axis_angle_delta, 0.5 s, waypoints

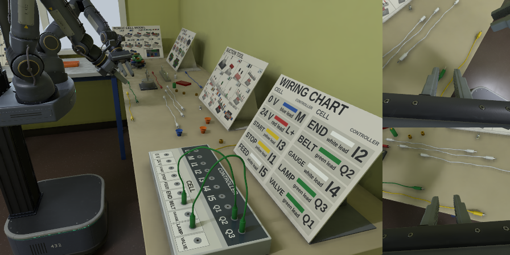R 412 -125 936, 63 20 -75, 30 -95 0, 26. L 443 42 926, 33 -62 -71, -88 -47 0, 26. Base. Camera 391 -1378 1267, 23 88 -42, 97 -26 0

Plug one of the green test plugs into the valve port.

right position: 0.0 -0.1 0.0; rotation: 0.77 -0.63 0.07 0.1
left position: 0.0 -0.1 0.0; rotation: 1.00 0.07 0.02 0.1
base: -0.1 9.7 0.0
